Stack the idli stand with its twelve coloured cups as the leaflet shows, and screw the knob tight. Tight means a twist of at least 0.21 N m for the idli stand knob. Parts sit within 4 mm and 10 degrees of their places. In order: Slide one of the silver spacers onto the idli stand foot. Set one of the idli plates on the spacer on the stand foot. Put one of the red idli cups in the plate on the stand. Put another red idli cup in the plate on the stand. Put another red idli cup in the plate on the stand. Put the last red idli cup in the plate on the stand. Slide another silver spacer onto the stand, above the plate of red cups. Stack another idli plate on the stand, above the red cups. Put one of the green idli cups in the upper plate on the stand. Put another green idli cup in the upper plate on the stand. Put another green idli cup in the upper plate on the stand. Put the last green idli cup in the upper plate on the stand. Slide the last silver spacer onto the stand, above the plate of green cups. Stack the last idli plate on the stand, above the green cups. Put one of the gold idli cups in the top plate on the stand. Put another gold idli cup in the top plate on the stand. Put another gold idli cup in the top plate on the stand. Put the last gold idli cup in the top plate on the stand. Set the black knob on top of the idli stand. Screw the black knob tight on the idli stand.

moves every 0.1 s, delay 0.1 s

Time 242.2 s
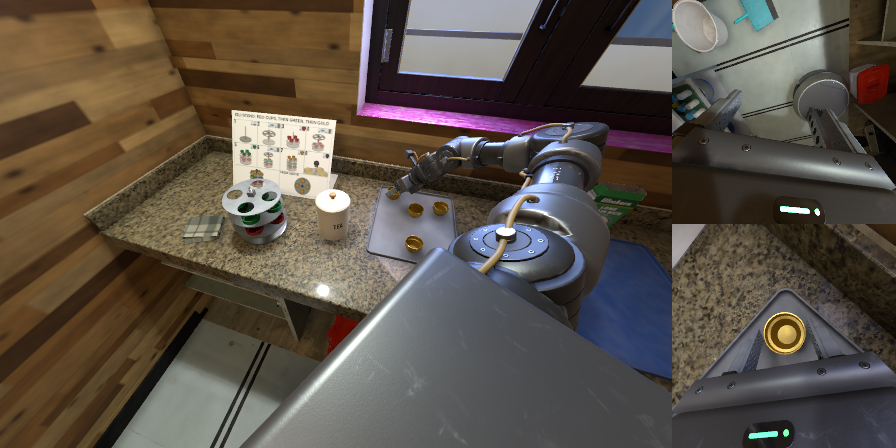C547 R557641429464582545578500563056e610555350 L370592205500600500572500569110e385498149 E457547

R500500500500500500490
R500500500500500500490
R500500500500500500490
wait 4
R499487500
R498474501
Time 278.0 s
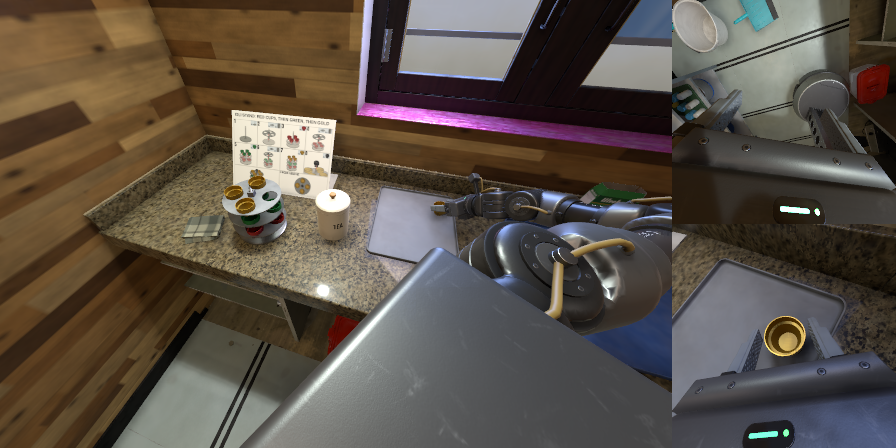C547 R597640408469564570591500540064e636565306 L370592205500600500572500569110e385498149 E457547

R500499500500500500460
R500500500500500500460
R500500500500500500490
R500500500500500500490
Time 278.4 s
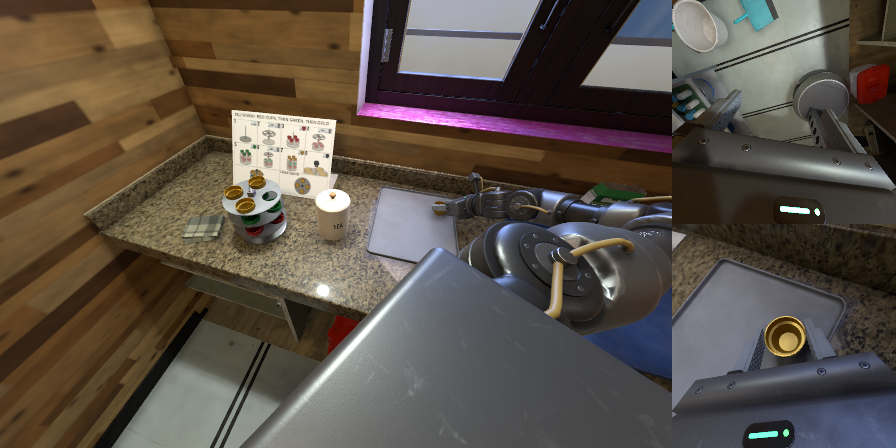C547 R597640408469564570591500540054e636565307 L370592205500600500572500569110e385498149 E457547

R500500500500500500490
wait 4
R500487500e502496495
R499474500e503491493
R495467501e503487495
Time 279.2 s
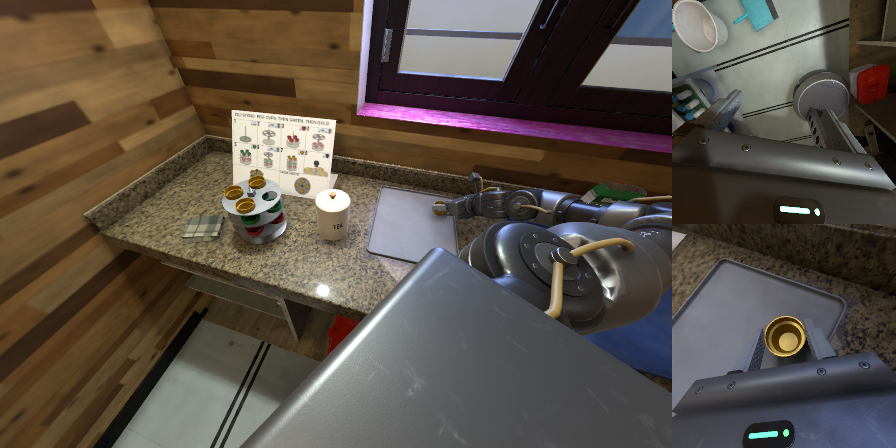C547 R597638408469564570591500540054e636564306 L370592205500600500572500569110e385498149 E457547

R490469502500499500500e501487501
R483475503500498500500e500489504
R479481503500497500500e499493506
R485490502
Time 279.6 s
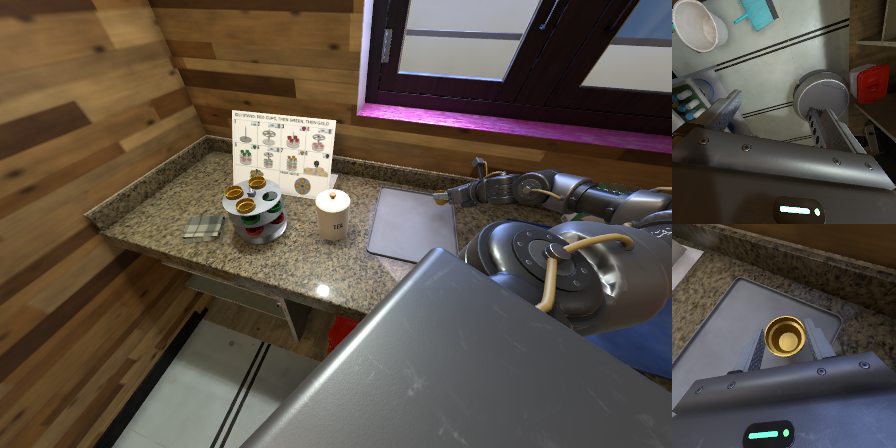C547 R594626409468564570591500542054e637560305 L370592205500600500572500569110e385498149 E457547

hold
hold
hold
hold
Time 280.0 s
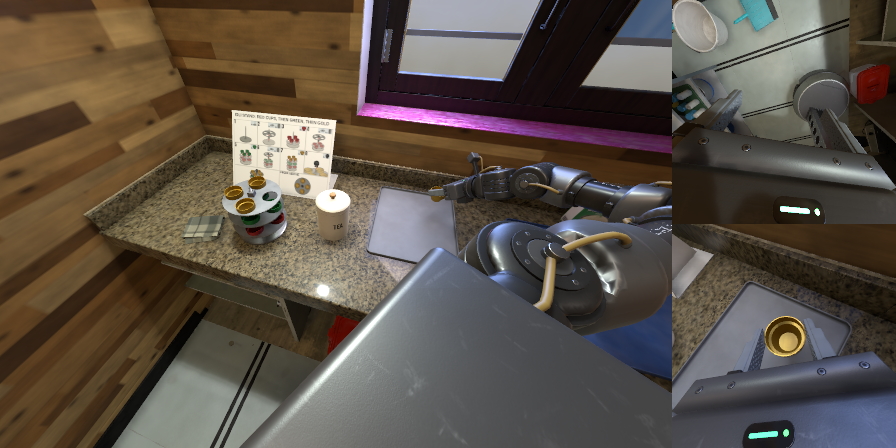C547 R590624409467564569590500543054e637559306 L370592205500600500572500569110e385498149 E457547

R488493502500499500500
R475486503501497500500
R462479504501496500500
R454476505500495500500
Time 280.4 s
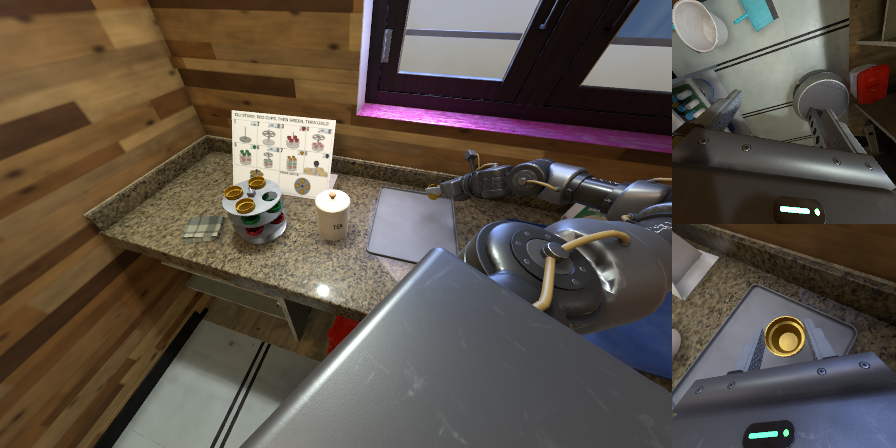C547 R585621410466564569589500545054e636558308 L369592205500600500572500569110e385498149 E457547

R449474506500495500500e491497526
R449475505500495500500
R449475504501494501500
R448477503501494501500
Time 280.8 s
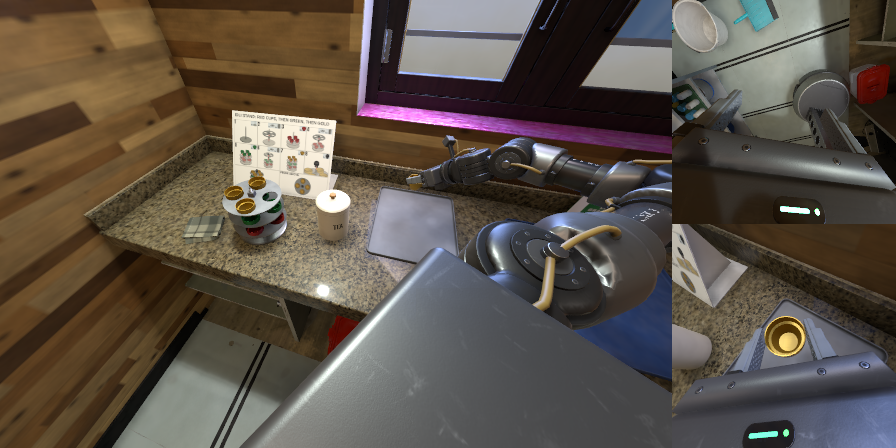C547 R565611411461564567586500551054e633556318 L370592205500600500572500569110e385498149 E457547

R447478500501494501500
R445479498500494500500
R445481497500493500500
R445482496501493500500
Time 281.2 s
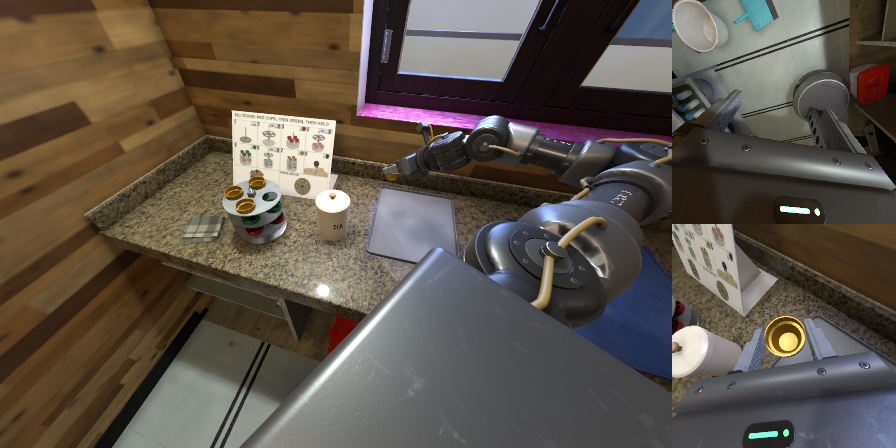C547 R543602412455563564582500558054e626554331 L370592205500600500572500569110e385498149 E457547

R445482495501494501500
R444482494501494501500
R445483494500494501500
R446484493500494500500
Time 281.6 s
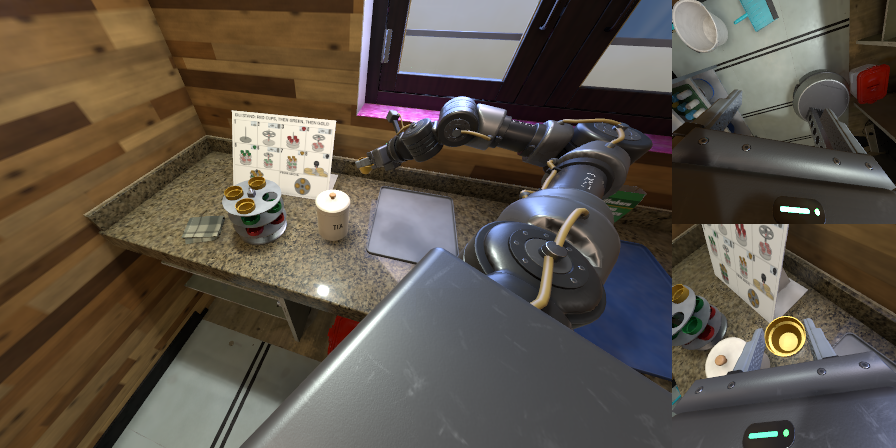C547 R520594409449562560576500565054e614552346 L370592205500600500572500569110e385498149 E457547

R446487491500494500500
R444491489500494500500
R443495487500493500500e456491529
R443499486500493500500
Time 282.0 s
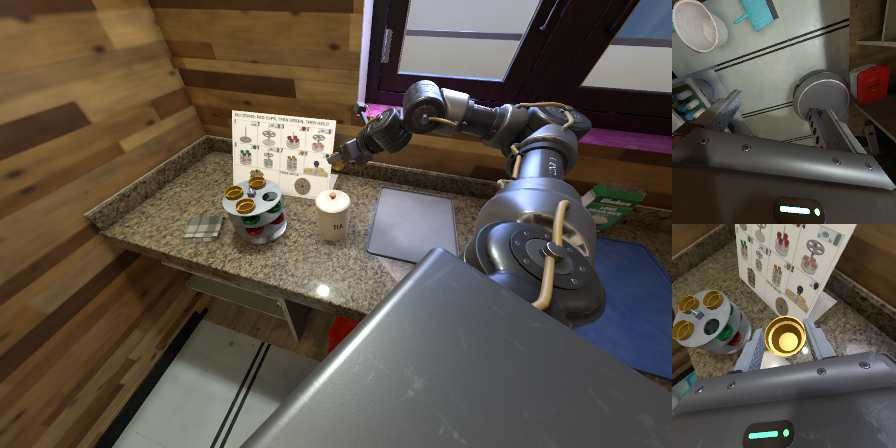C547 R498589406443562555570500571054e598550359 L370592205500600500572500569110e385498149 E457547

R445503485500493499500
R446508483500493499500
R448510483499493499500
R448511482499493499500
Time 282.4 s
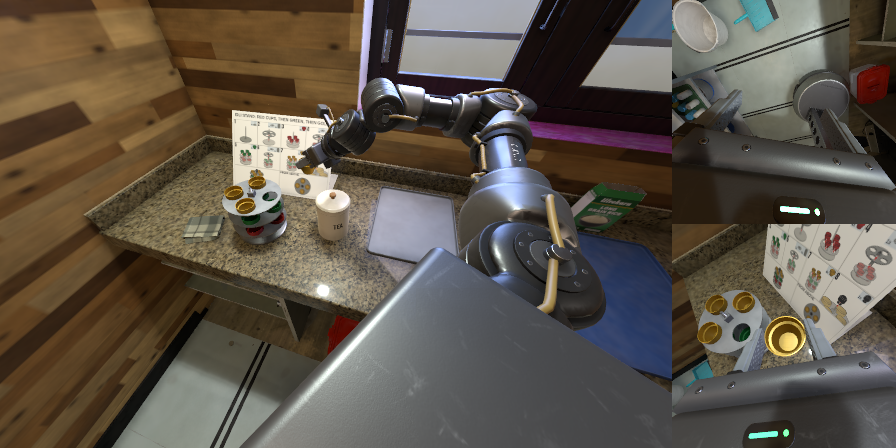C547 R475590399439562549562500578054e579547369 L370592205500600500572500569110e385498149 E457547

R449513481499493499500e453499512
R452515480499493499500
R463512483500495500500
R474509486500496500500
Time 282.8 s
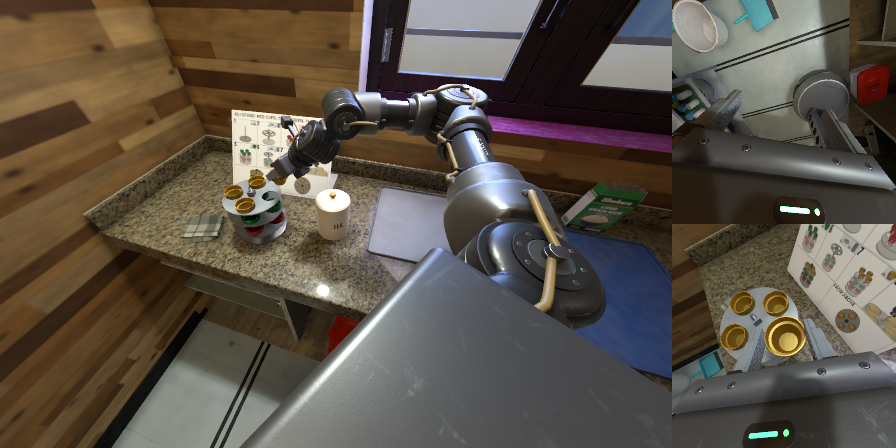C547 R454595392436564542555500584054e560546374 L370592205500600500572500569110e386498149 E457547

R488505493
hold
R501500500
hold
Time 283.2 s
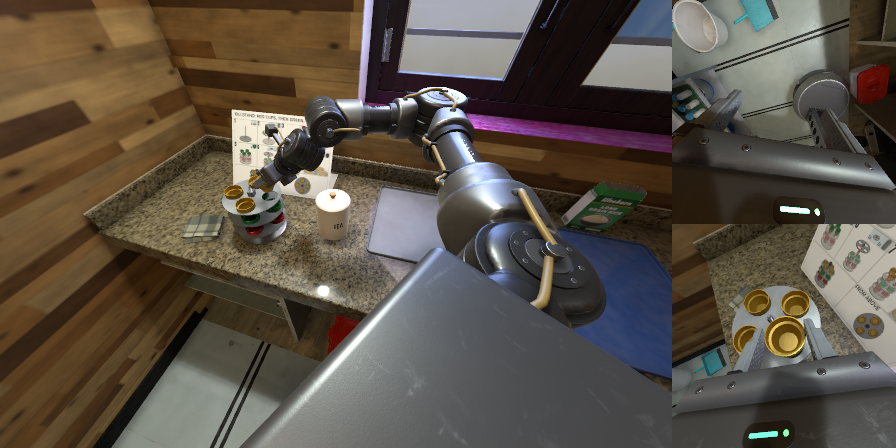C547 R447598388434564540552500586054e553548374 L370591205500600500572500569110e386498149 E457547

hold
hold
R500507500
R500514501
R500522501
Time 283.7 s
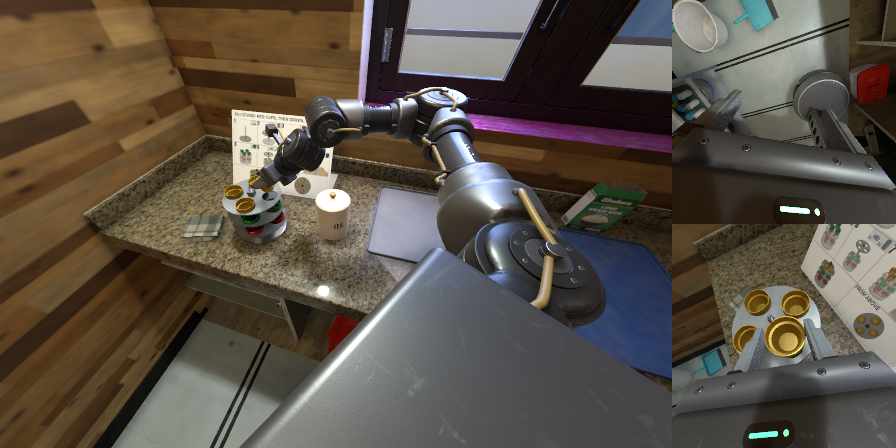C547 R447598388434564540552500586054e554548375 L370592205500600500572500569110e386498149 E457547

R500524501
R499521500
R499514499500500501500
R500507499
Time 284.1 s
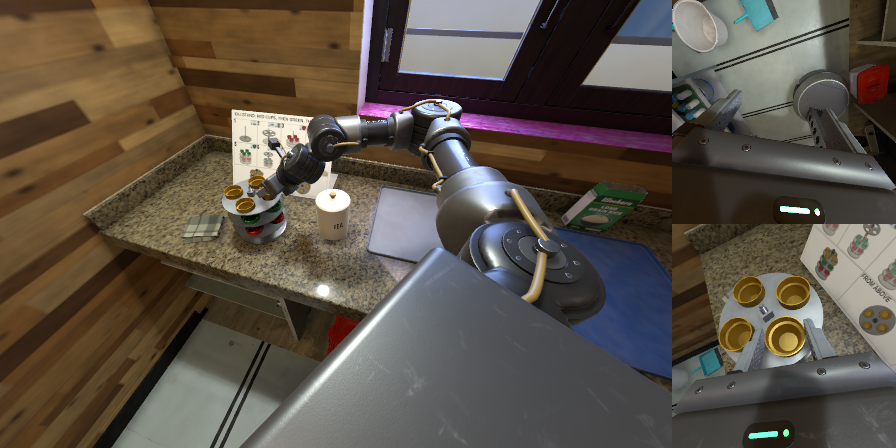C547 R447607388434564539552500586054e554554374 L370591205500600500572500569110e386498149 E457547

hold
hold
hold
R500500500500500500515
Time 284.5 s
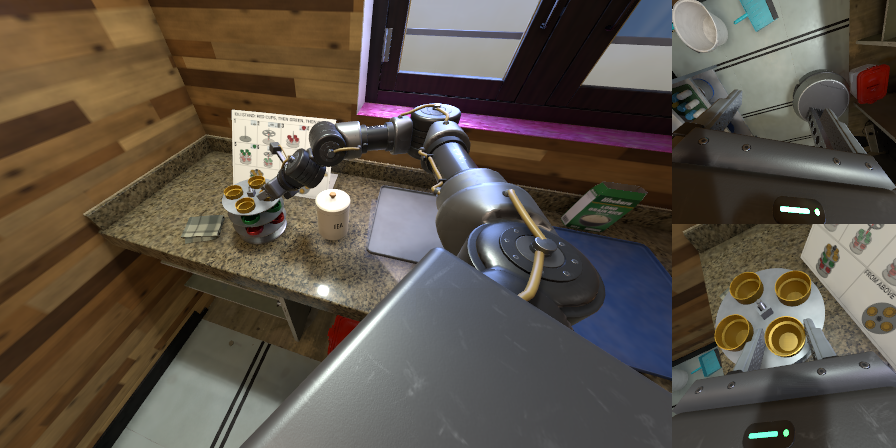C547 R447609388434564540552500586054e554555374 L370591205500600500572500569110e385498149 E457547

R500500500500500500510
hold
hold
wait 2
R500500499500500500505
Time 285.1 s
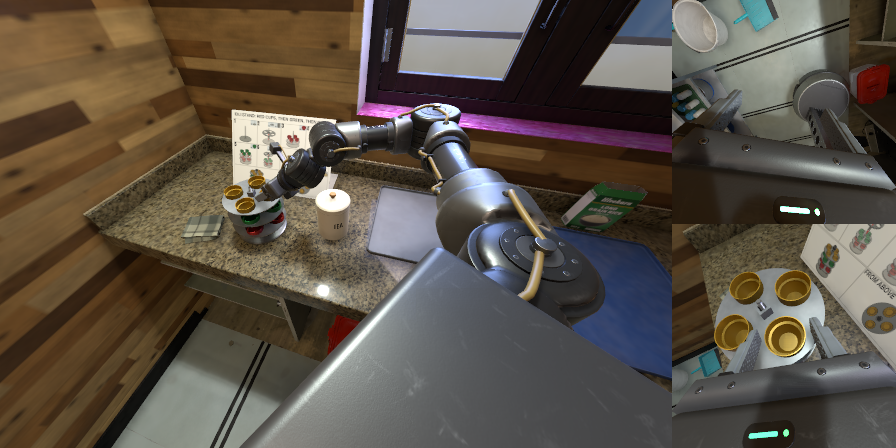C547 R447609388434564540552500586069e554555374 L370591205500600500572500569110e385498149 E457547

hold
hold
hold
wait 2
R501490501
